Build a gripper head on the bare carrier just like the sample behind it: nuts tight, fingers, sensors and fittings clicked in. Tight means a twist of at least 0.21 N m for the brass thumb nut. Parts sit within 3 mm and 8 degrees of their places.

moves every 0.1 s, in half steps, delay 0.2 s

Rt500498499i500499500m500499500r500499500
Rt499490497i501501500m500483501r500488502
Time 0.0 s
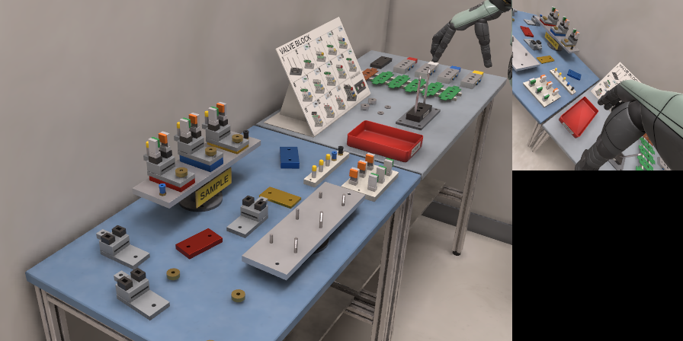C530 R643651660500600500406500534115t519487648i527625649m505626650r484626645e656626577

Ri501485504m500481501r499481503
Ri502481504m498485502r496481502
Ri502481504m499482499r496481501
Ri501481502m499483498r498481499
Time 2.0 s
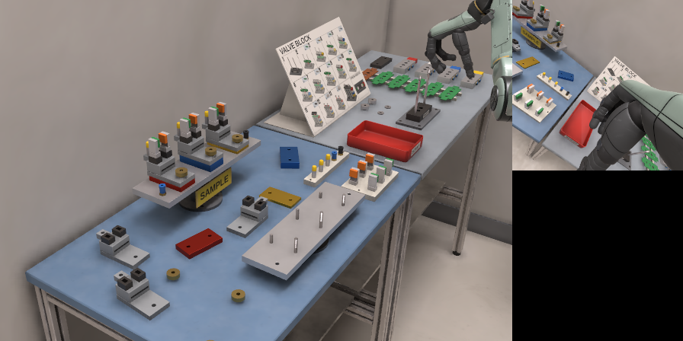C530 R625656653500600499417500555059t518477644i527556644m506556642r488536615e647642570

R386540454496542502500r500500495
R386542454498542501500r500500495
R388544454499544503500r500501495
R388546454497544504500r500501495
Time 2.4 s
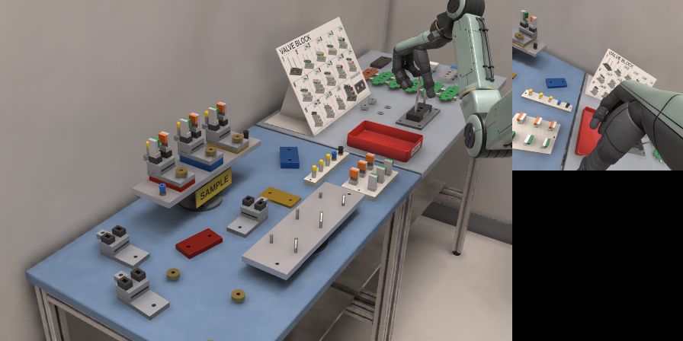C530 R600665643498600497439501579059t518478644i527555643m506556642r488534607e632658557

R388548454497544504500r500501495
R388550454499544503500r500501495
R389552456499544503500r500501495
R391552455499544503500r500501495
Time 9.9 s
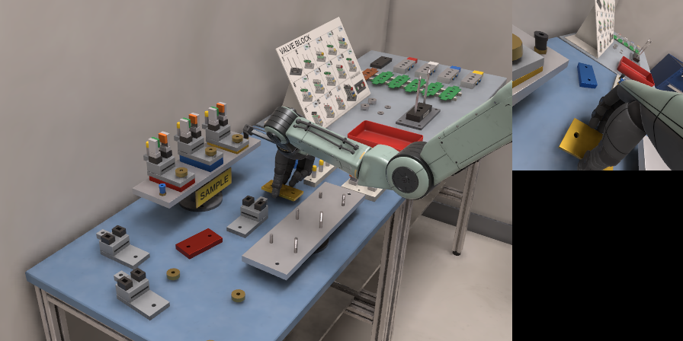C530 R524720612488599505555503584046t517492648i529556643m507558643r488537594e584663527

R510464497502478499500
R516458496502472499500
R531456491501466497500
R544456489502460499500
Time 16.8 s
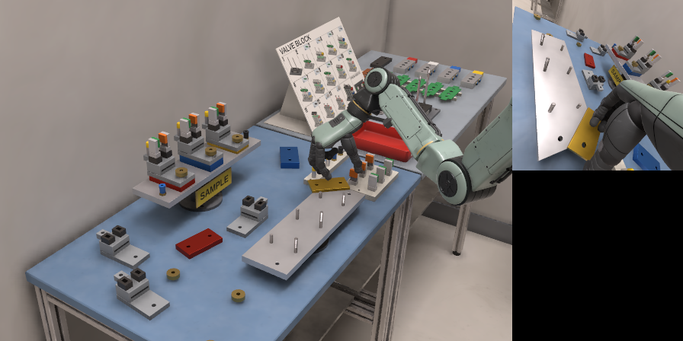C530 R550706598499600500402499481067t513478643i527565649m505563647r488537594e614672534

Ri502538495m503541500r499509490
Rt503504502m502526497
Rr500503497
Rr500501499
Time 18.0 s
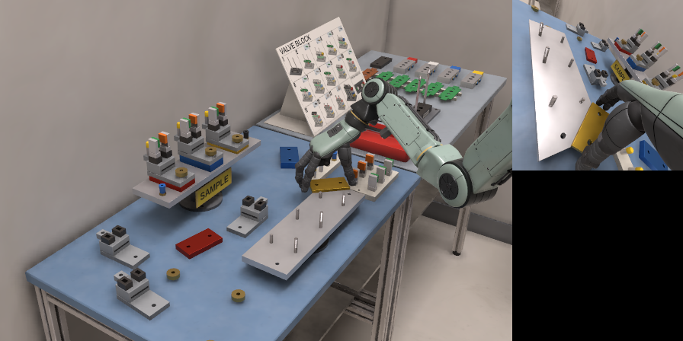C530 R549713599500600500402500483112t520490648i531621650m508622650r487549580e614673533

Rt501499500
Rt500503500i500498500m500499499
Rt499507500i500494500m500495499
R498498501t499507500i500491500m500492500
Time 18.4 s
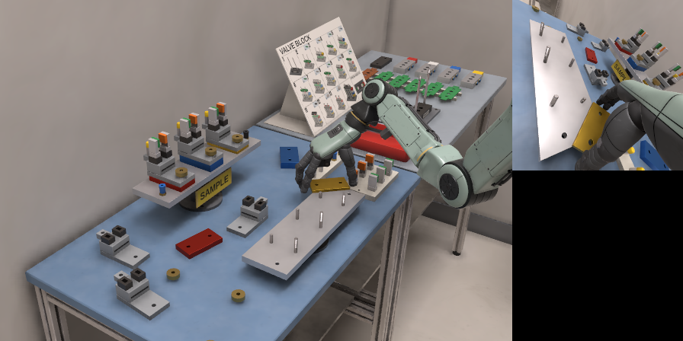C530 R549713598500600500402500483114t520490648i531623650m508623650r487549580e614673532

Rt499506500i500495500m500494500
R500500500t500503500i500495500m500494500
Rt500503500i500499500m500499500
Rt501516501i500492501m500493500r500500498
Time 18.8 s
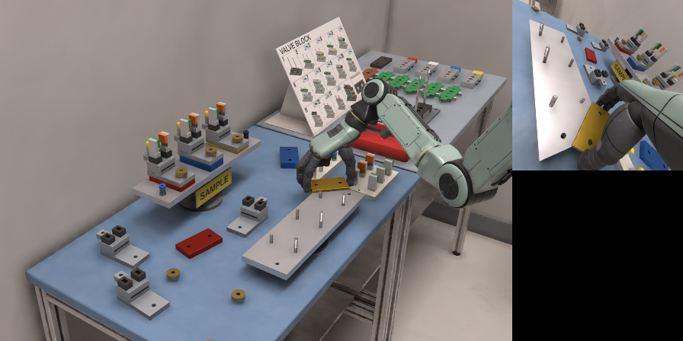C530 R549713599500600500402500483098t519497648i530614650m508615649r487549580e614673533

Rt501531501i499486501m500487500r500500496
Rt501535500i499483502m500485500
Rt501529500i499485501m500487500r500500496
Rt501528500i499484501m500486500r500500497
Rm500485499r500500497
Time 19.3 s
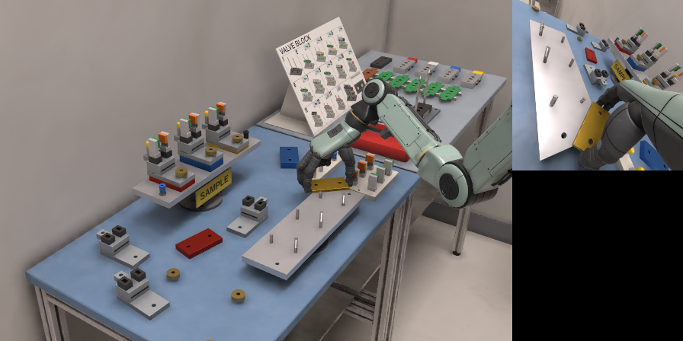C530 R549713599500600500402500483094t519501649i531614650m508614650r487549576e614673533

Rt501529500r500500497
Rr500501497
hold
R500498500t501528500m500487500r500501497
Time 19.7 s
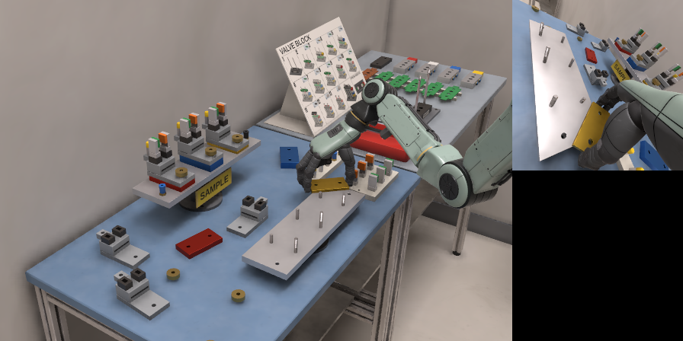C530 R549713599500600500402500483094t519500649i530613650m508613650r487549572e614673533

R500486500500502500500
R500472500500506500500
R500462496500518500500i499485501r500501498
R501456488500532500500
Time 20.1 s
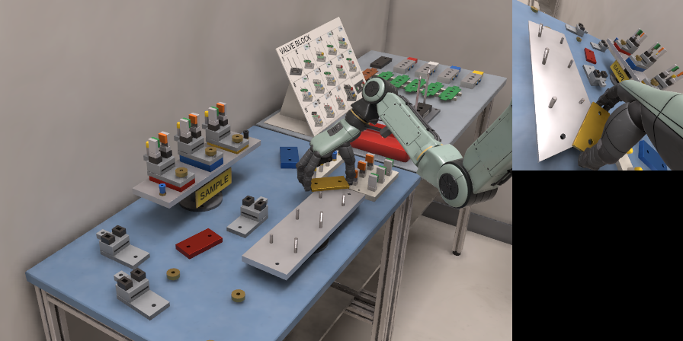C530 R549711599500600500401500484094t519500649i530613650m508614650r487550569e614673533

R501454472500546500500
R503456458500554500500
R503468444500556500500
R502482436500556500500
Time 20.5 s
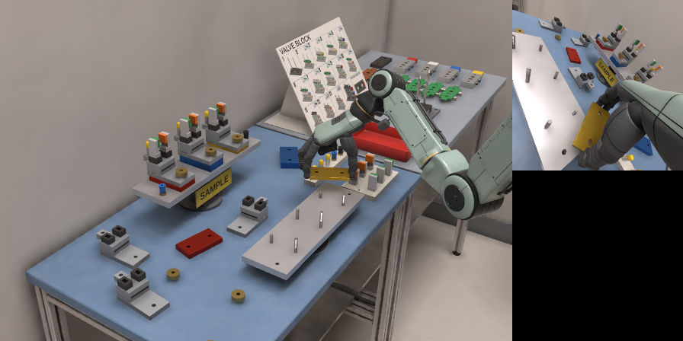C530 R549702595500600500401500512094t519500649i530613650m508613650r487551568e615676527

R503500444500550500500
R503516458499540498500
R501522477499524498500
R501522493500510500500
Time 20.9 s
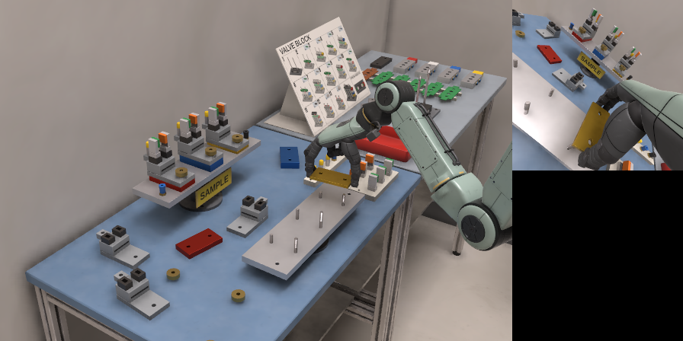C530 R550699582500600500413499550094t519500649i531613650m508613650r487551568e620682510

R500514500
hold
hold
R499500498
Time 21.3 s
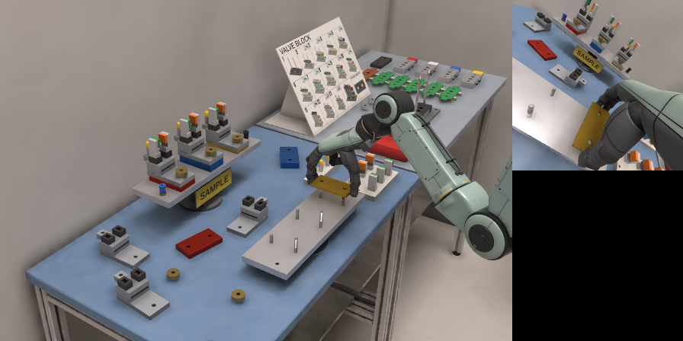C530 R550703581500600500417500556094t519500649i531613650m508613650r487551568e622684504

R498502496
R500504496
R500506496
R499508498
R500510500
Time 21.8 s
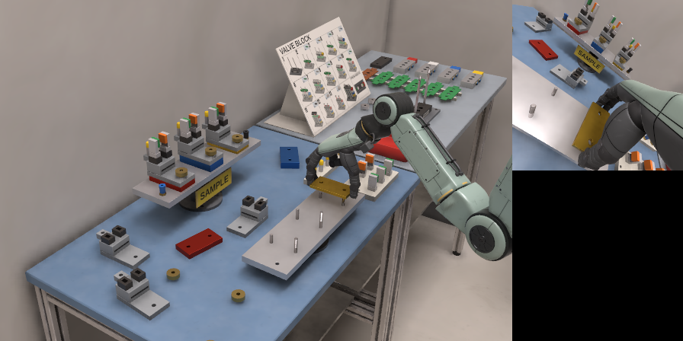C530 R550704580500600500417500556094t519500649i531613650m508613650r487551568e623684504

R500510500
R500512500
R500512500
R500510500
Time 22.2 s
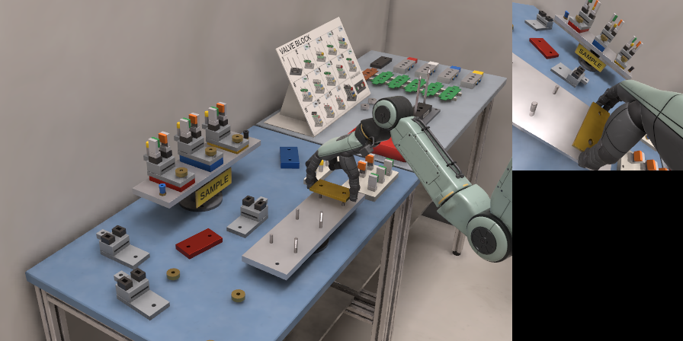C530 R550706580500600500417500556094t519500649i531613650m508614650r487551568e623684503

R500508500t502529500m499486499r500501500
R500510500
R500510500
R501510497
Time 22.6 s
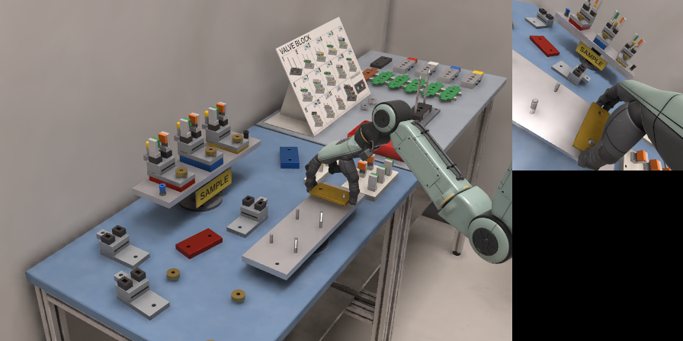C530 R550709580500600500417500556094t519500649i530613650m508613650r486551567e624684502

R501510497
R500512500
R500512500
hold
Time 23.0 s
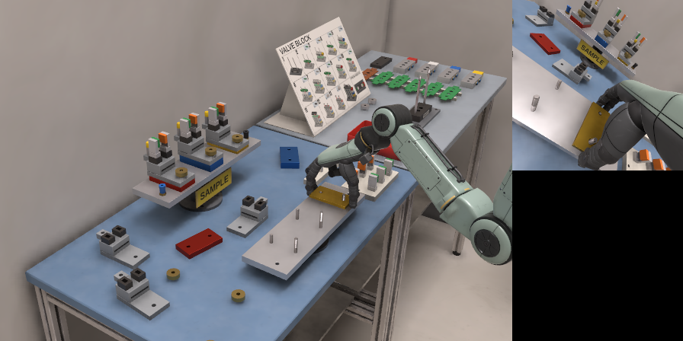C530 R550711580500600500417500556094t519500649i530613650m507613650r486552567e624685502

R500512500t502527500m500488500
hold
R500500500499500498500
hold
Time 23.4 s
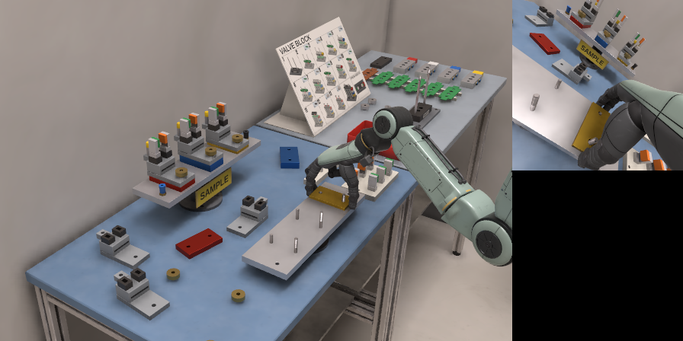C530 R550712580499600501417498556094t520500649i530613650m508613649r486552567e625685501

hold
hold
Rt501526500i500486501
hold
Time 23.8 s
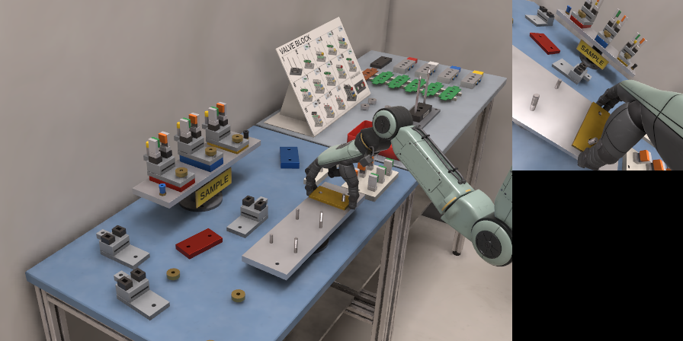C530 R550711580499600501417499556094t520500649i530613650m508613649r486552567e625685501

R499502498497500499500t500518501i500490501m500491500
R499500498t500505500i500497500m500498500
Rt500499500i499500500m500501500
R499498498499500498500i500501500
Ri500501500m500501500
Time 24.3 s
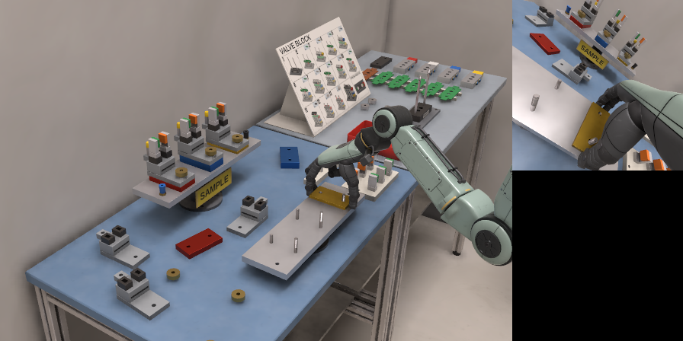C530 R550711580499600501417499556096t520499648i531613650m507614649r486552567e625685501

R500498500t501500500i500501500m500501500
R501494502t500497500i500503500m500503500
R500480500t500493500i500506500m500507500r500498504
R496468497500496500500t500492500i500505501m500508501r500497507
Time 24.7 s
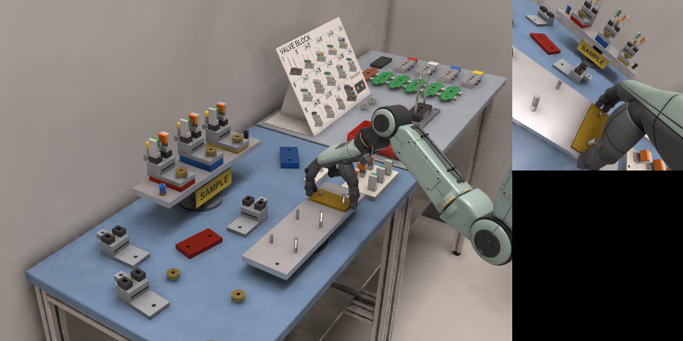C530 R550711580500600500417500556098t520498648i530615650m507615649r486552567e624685501

R482462487500486500500m501506500r500497508
R462462475500472500500i500502500r500499507
R438466460499458498500r500500505
R422470450497450499500
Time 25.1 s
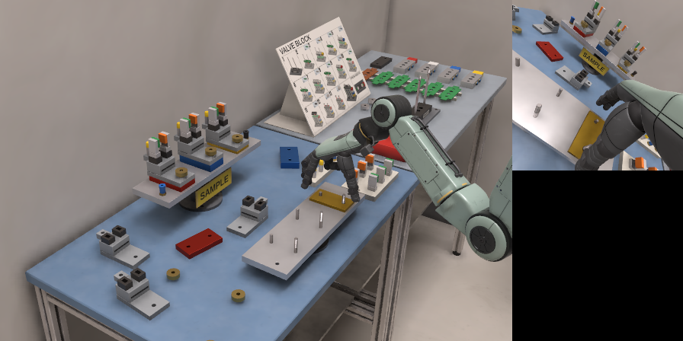C530 R547704578500600501413500550114t520489648i530621650m508623650r487549575e623684504

R419478448498450501500r500500502
R428484452498454501500
R440492459498462501500
R451500467499470503500
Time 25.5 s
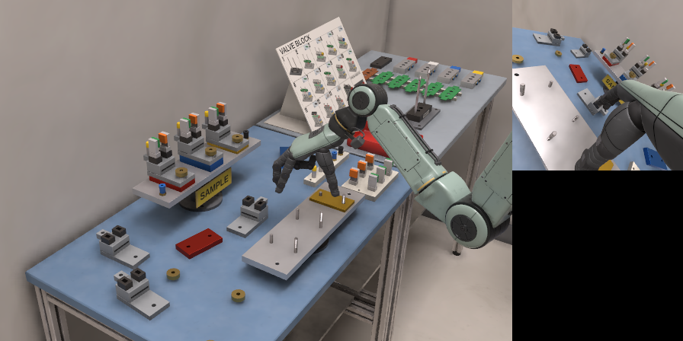C530 R531698567501600500401501516115t520489648i530622650m508624650r487549579e614681510

R466508477498478501500i500501500
R480512488498484501500
R493508495
R499502498
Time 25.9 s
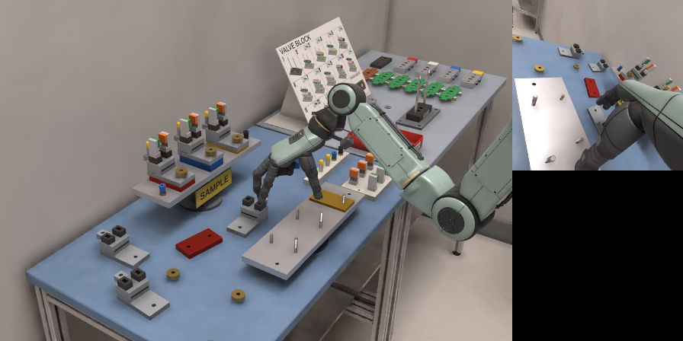C530 R521699561501600500400501494115t520489648i530623650m508624650r487549579e607679514

hold
hold
B501500500
B509500500
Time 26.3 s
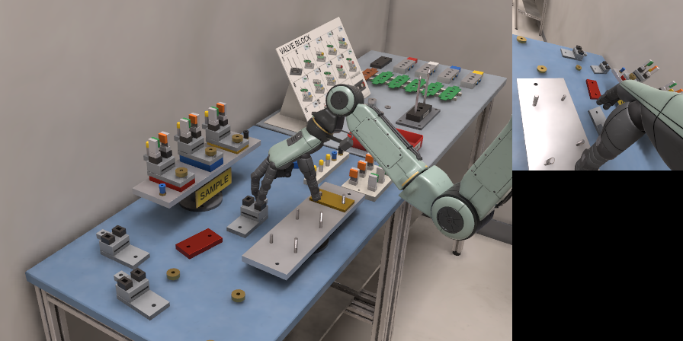C530 R521699560500600500400500493115t520489648i531623650m508624650r487549579e607678514

B523500500
B536500500
B544500500
B544500500
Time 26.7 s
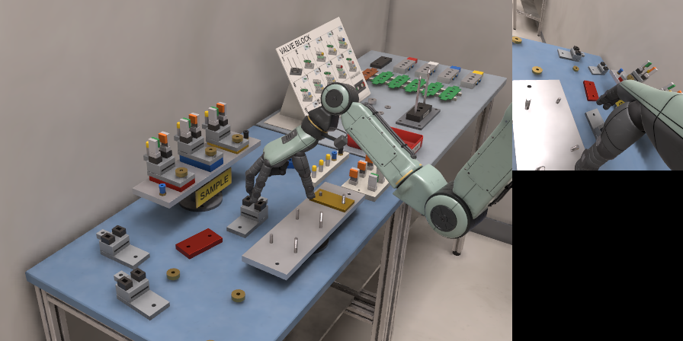C530 R516699562499600500400499493115t520489648i531623650m508624650r487549579e603678515

B538500500
B527500500
B513500500
hold
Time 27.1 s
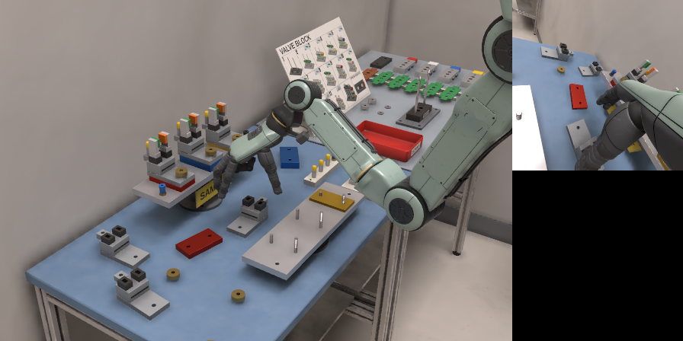C530 R497700569500600500400500493115t520489648i531623650m508624650r487549579e585678522

hold
hold
hold
hold
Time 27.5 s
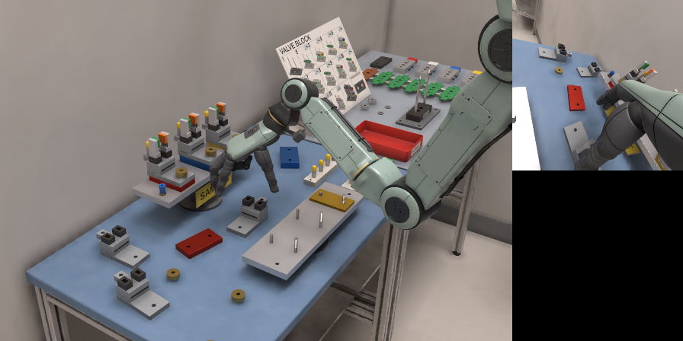C530 R497699569500600500400500493115t520489648i531623650m508624650r487549579e582678523

R500504500
R502514499e500516500
R502532499e500534500
R500544500e500542500
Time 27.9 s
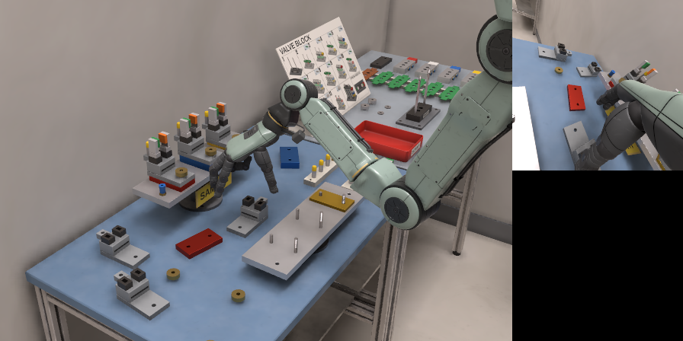C530 R496700569500600500400500493115t520489648i531623650m508624650r487549579e582678522

R498542501e500540500
R498534501e498538501
R500518500e498524501
hold
